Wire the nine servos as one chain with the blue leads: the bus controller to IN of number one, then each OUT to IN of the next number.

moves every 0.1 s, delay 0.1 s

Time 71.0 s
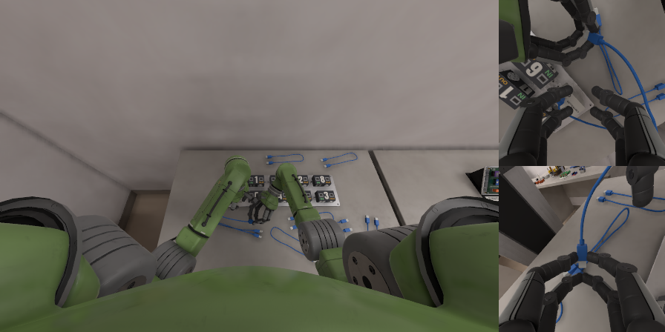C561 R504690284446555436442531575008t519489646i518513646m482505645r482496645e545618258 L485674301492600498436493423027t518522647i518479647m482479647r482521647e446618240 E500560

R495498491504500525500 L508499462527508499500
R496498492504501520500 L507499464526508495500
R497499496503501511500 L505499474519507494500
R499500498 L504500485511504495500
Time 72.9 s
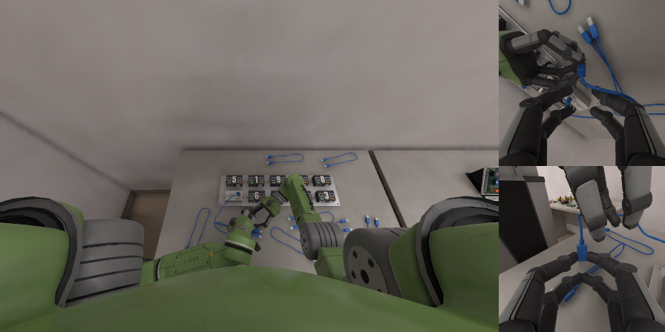C561 R502688281428533439435501576008t518489646i518513646m482505645r482496645e547622257 L490673283500588548427533440027t518521646i518479647m482479647r482521647e416623234 E500560

hold
hold
hold
Lt500500499
hold
hold
hold
Lt500500501
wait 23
L505504498500500501500
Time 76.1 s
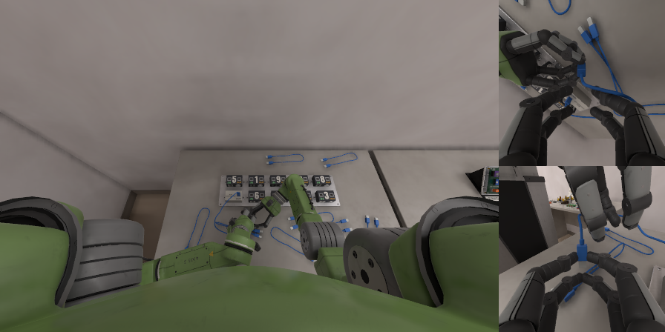C561 R502688281428533439435501576008t518489646i518513646m482505645r482496645e547622257 L490673283500588548427533440027t518521647i518479647m482479647r482521647e416623234 E500560

Rt500529482i500457470 L509508496500499501500
L510511495500499501500
L509512495
L508510496
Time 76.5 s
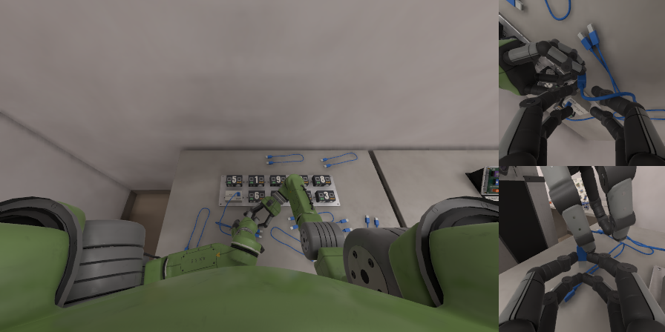C561 R502688281428533439435501576008t518489646i518513646m482505645r482496645e547622257 L493677281498588548427532439027t518521647i518479647m482479647r482521647e419625236 E500560

L505507497
L503503498
hold
L500500499
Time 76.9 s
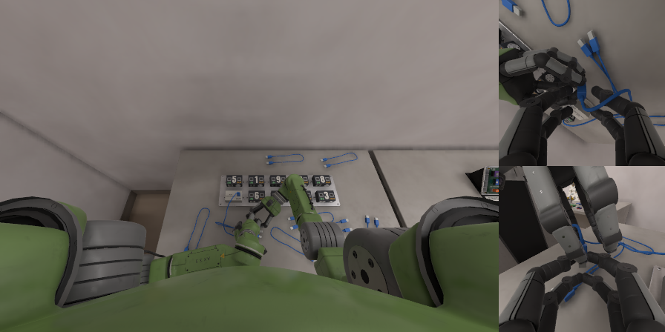C561 R502688281428533439435501576008t518489646i518513646m482505645r482496645e547622257 L495680280498588548427532439027t518521647i518479647m482479647r482521647e421626237 E500560

Lt500497500i500503500m500503500r500497500
Lt500494500i500505500m500505500r500495500
Li500505500m500505500r500495500
Lt500494500i500505500m500505500r500495500
Lt500494500i500505500m500505500r500495500
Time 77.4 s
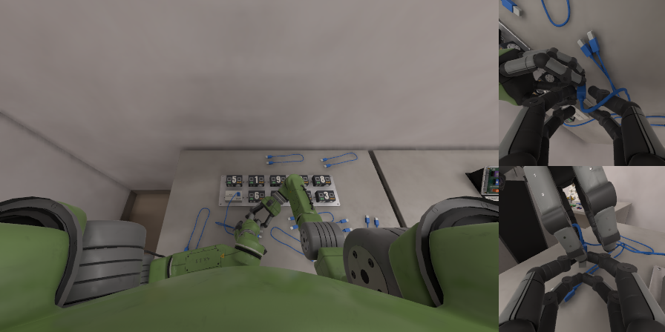C561 R502688281428533439435501576008t518489646i518513646m482505645r482496645e547622257 L495680280498588548427532439017t518516647i518483647m482483647r482517647e421626237 E500560

Lt500494500i500505500m500505500r500495500
Lt500494500i500505500m500505500r500495500
Lt500500499i500500499m500505500r500494500
Lt500500499i500500499m500506500r500494500
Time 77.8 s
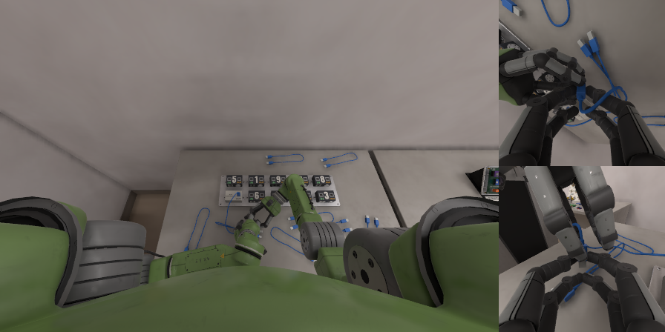C561 R502688281428533439435501576008t518489646i518513646m482505645r482496645e547622257 L495680280498588548427532439010t518511648i518485648m482488647r482512647e421626237 E500560

Lm500506500r500494500
Lm500506500r500494500
Lm500506500r500494500
Lm500507499r500493499
Lt500487495i500518493m500519490r500481490
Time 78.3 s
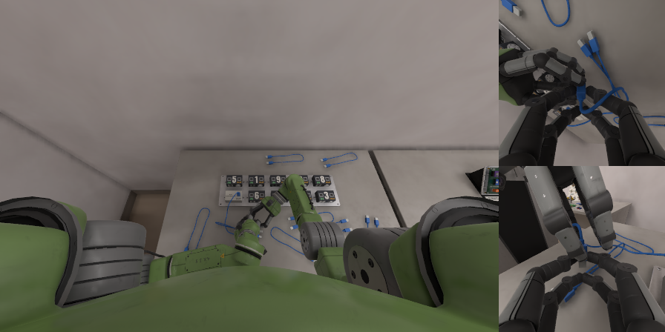C561 R502688281428533439435501576008t518489646i518513646m482505645r482496645e547622257 L495680280498588548427532439012t518512647i518485647m482494649r482506649e421626237 E500560

Lt500475487i500533482m500534476r500466476
Lt500468480i500543470m500544463r500456463
hold
Li500542471m500543465r500457465
hold
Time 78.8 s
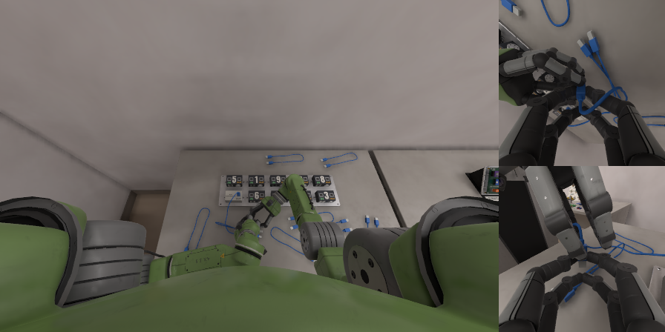C561 R502688281428533439435500576008t519489646i518513646m482505645r482496645e547622257 L495680280498588548427532439006t518509646i518487646m482495647r482504647e421626237 E500560

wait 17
Rt500519491i500471485m500474484r500526484
Rt500503499i500494498m500495498r500505498
Rt500499500i500501500m500501500r500499500
Rt500499500i500501500m500501500r500499500
Rt500499499i500501499m500501499r500499499
Rt500498499i500502499m500502499r500499499
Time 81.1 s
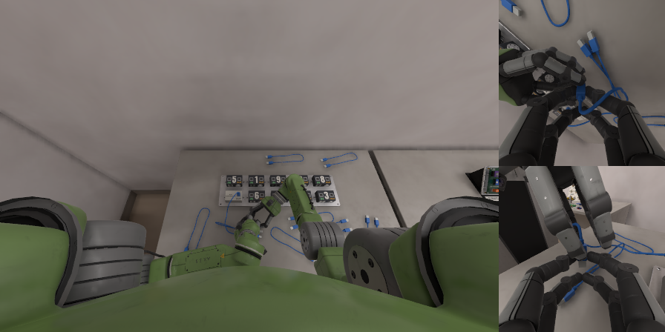C561 R502688281428533439435500576012t519487646i518515646m482507646r482493646e547622258 L495680280498588548427532439006t518509646i518487646m482495647r482504647e421626237 E500560

Rt500494500i500506500m500509500r500492500
Rt500493501m500510501r500489501
Rt500496501i500503501
Rt500500501i500499500
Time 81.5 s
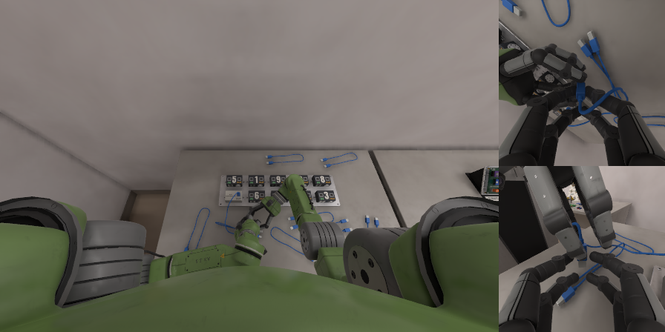C561 R502688281428533439435501576024t519480646i518520646m482515646r482486646e547622257 L495680280498588548427532439006t518509646i518487646m482495647r482504647e421626237 E500560

R503498502t500499500i500501500m500505500r500495500
R511495509r500496500
R521491518502501498500 L500499504499499500500
R529488526506502494500t500499500 L501499513497495500500
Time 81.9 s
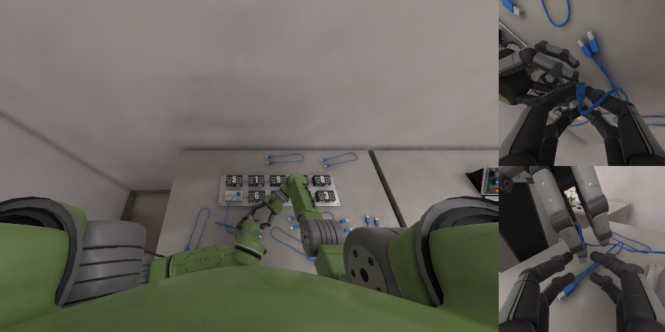C561 R505687284428533439436501576025t519479647i518521646m482520646r482480647e547621259 L495680281498588548427532439006t518509646i518487646m482495647r482504647e421626237 E500560

R533488531509503491500 L502498524495490500500
R535492534510503490500 L502498533493486501500
R534496536510503489500 L502497538493484501500
R534498536511503489500 L502496541493484502500
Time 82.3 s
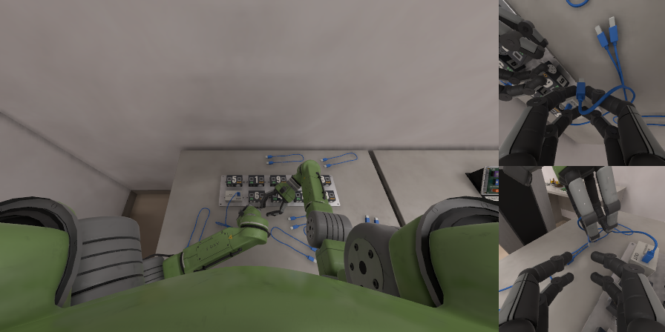C561 R519683298430549448439499580026t519479647i518521646m482521646r482479647e551616263 L496679292490592539438525425006t518509646i518487646m482495647r482504647e431628234 E500560

R531498534510504490500 L502496542493484503500
R524498527508503493500 L502496541494483503500
R515499518506502495500 L501496540495483503500
R507499508 L502496539495483504500
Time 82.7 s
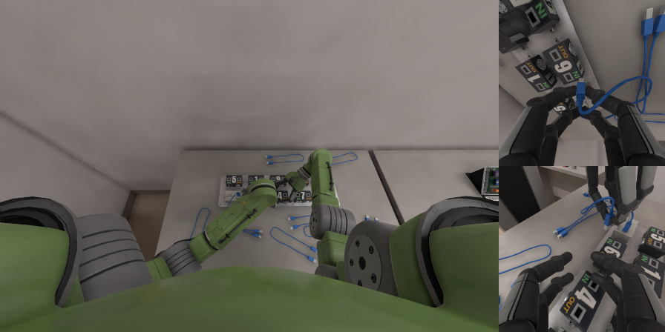C561 R531683311435564458443495582026t519479647i518521646m482521646r482479647e553616267 L496678310478594525458514410006t518509646i518487646m482495647r482504647e449628242 E500560

L502496539496483504500
L502496539496483505500
L502497539496484506500
R499500499 L503500539497484506500
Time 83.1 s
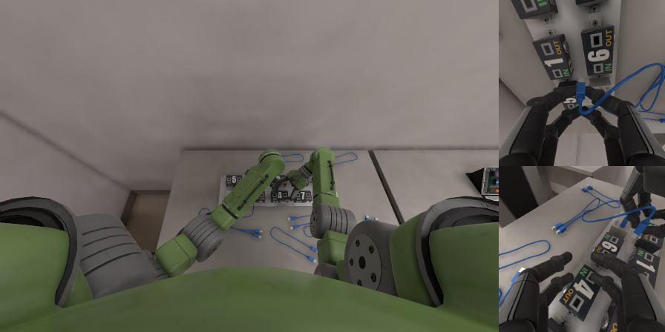C561 R533683312436565460443495582026t519479647i518521646m482521646r482479647e554616267 L497677327466594511482505402006t518509646i518487646m482495647r482504647e465623260 E500560

L502506533498486505500
L501512519500492503500
L500515506501497501500
L499511499
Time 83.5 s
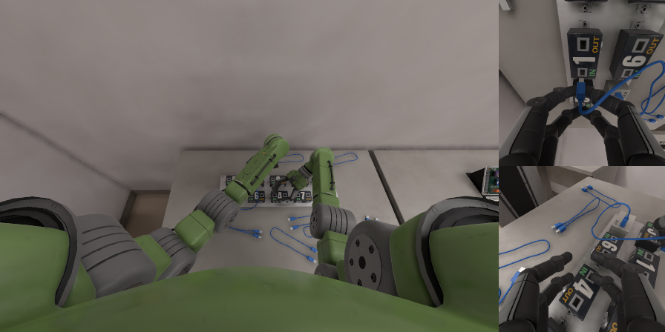C561 R532683312436565460443495582026t519479647i518521646m482521646r482479647e553616266 L497680338459591501499501400006t518509646i518487646m482495647r482504647e475616276 E500560

L499504498
L499502498
hold
hold
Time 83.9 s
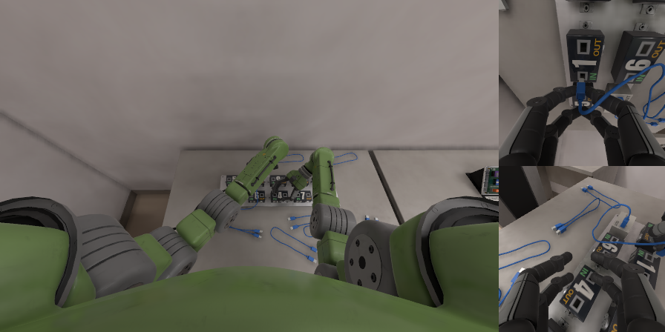C561 R532683312436565460443495582026t519479647i518521646m482521646r482479647e554616267 L498683339459591502499501400006t518509646i518487646m482495647r482504647e476617277 E500560

L500500499
hold
hold
hold
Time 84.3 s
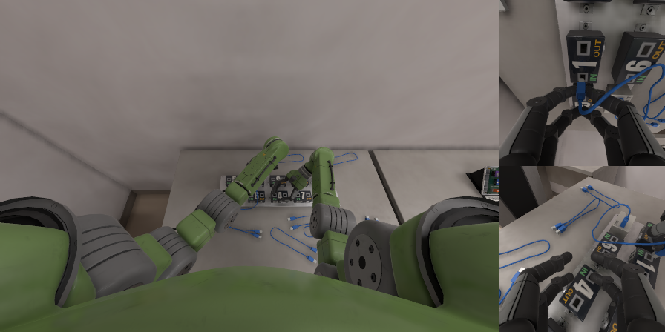C561 R532683312436565460443495582026t519479647i518521646m482521646r482479647e554616267 L498683338459591502499501400006t518509646i518487646m482495647r482504647e476618277 E500560

hold
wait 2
R498499499 L498499499
R498499499 L498499499
hold
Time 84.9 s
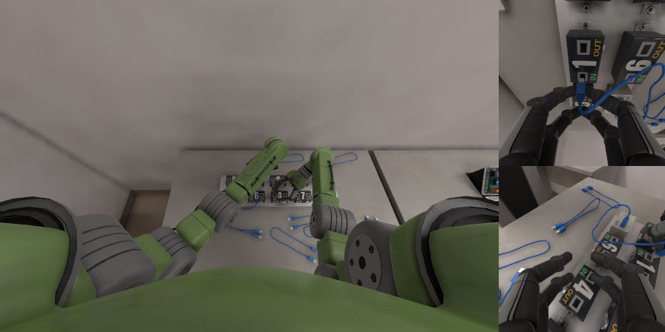C561 R532683312436565460443495582026t519479647i518521646m482521646r482479647e553616267 L497683338459591502499502400006t518509646i518487646m482495647r482504647e476618277 E500560

hold
L499502498500500498500
L499505498501501497500
L498506498501501497500
L497505498500500499500
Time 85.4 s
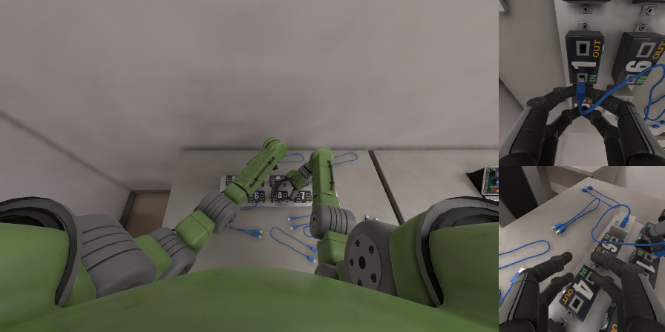C561 R532683312436565460443495582026t519479647i518521646m482521646r482479647e553616267 L497684338461592503498502400006t518509646i518487646m482495647r482504647e474619276 E500560

L498503499
L498503499
L499505499
L500506499
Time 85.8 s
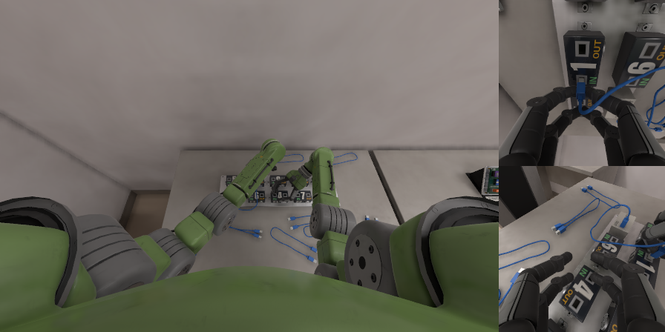C561 R532683312436565460443495582026t519479647i518521646m482521646r482479647e554616267 L497686338462592502498502400006t518509646i518487646m482495647r482504647e474619275 E500560

L499508498
L497510499
L497510499
L497511498
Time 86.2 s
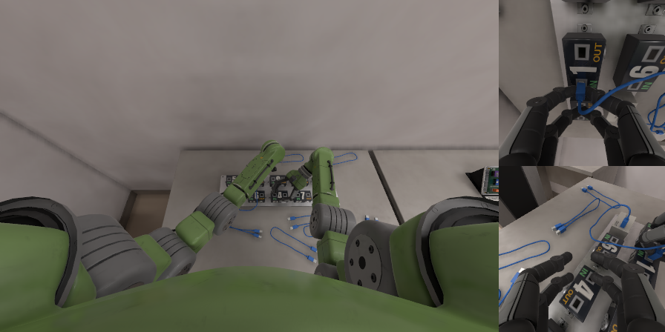C561 R532683312436565460443495582026t519479647i518521646m482521646r482479647e553616267 L497688339462593503498502400006t518509646i518487646m482495647r482504647e474620276 E500560

R499500500 L496511498
L496510499
hold
L497508498
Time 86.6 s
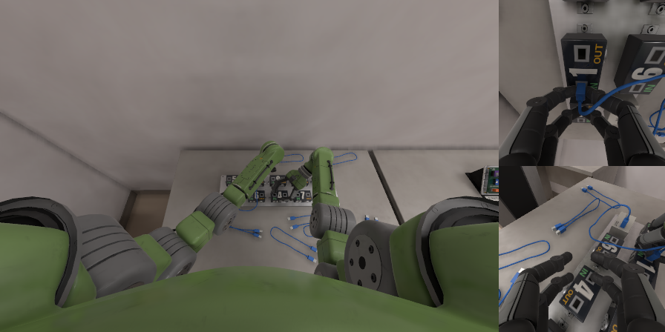C561 R532683313436565460443495582026t519479647i518521646m482521646r482479647e554616268 L497690339463593503498503400006t518509646i518487645m482495647r482504647e474621277 E500560

L497505498
L498502498
L498499499
L499497499
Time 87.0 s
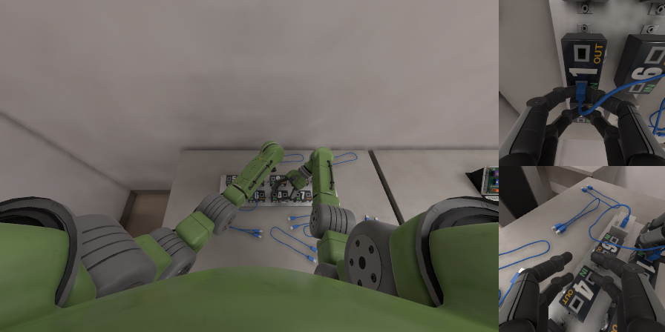C561 R532683312436565460443495582026t519479647i518521646m482521646r482479647e554616268 L497690339463593503498503400006t518509646i518487646m482495647r482504647e474620276 E500560

hold
hold
Li500541472m500542466r500458466
Lt500479488i500532481m500531477r500469477
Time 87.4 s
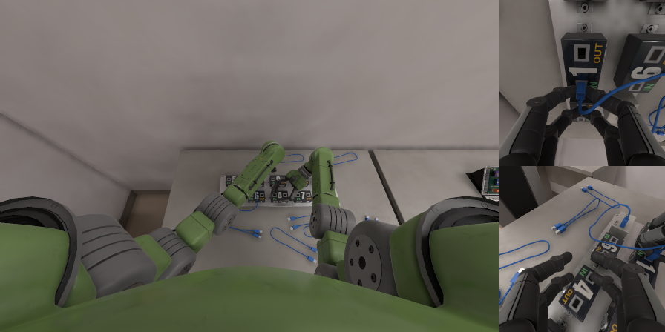C561 R532683312436565460443495582026t519479647i518521646m482521646r482479647e553616267 L497689338462592502498502400006t518509646i518487646m482495647r482504647e474620275 E500560

Lt500497497i500511495m500506493r500494493
Lt500510500i500494500m500486499r500514499
Lt500511501i500491501m500484501r500516501
Lt500511501i500490501m500486502r500514502
Li500494501r500508501
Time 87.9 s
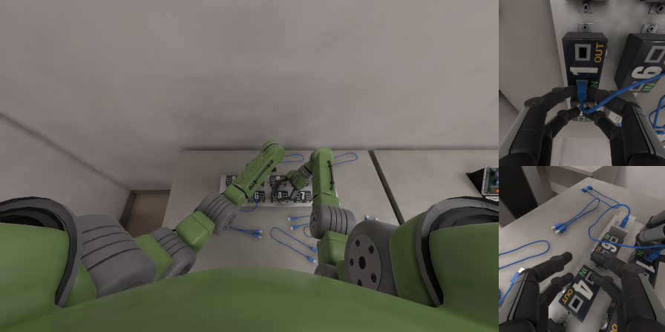C561 R532683312436565460443495582026t519479647i518521646m482521646r482479647e553616266 L497689338462592503498502400017t518517646i518484646m482487645r482513646e474620275 E500560

Lt500502500i500498500
L499499498t500502500i500498500m500496500r500504500
L499493496t500506500i500492500m500491500r500509500
L499485494t500512500i500487500m500486500r500514500
